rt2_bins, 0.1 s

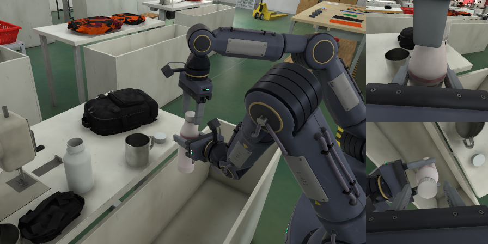R 535 52 239, 0 0 -100, 86 -50 0, 62. L 552 45 153, 90 -37 -21, -38 -92 0, 56. Camera 205 695 647, 41 -75 -52, -84 -53 9

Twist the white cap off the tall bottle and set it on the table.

0 128 128 128 128 128 128 192 128 128 128 128 128 128 144
